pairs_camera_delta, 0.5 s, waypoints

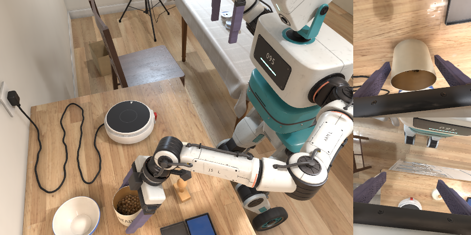R 147 -284 856, 0 67 75, 29 71 -64, 128. L -140 260 772, -47 69 55, 30 71 -63, 111. Camera 1689, 0 -66 -75

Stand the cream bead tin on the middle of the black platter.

R: position x=+0 y=+0 z=+0 | L: grip=-38
